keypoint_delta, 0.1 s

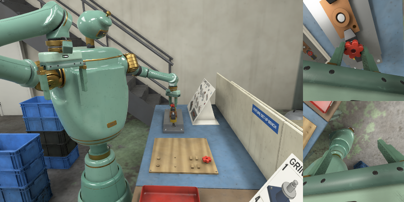R -268 137 608, 0 100 0, -64 0 -76, 110. L 150 489 1518, 0 100 1, -74 -1 68, 40. Base. Camera 588, -1 28 96, 100 4 0

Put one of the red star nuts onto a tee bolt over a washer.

R500500500 L499501501527501504474500491 B500500500
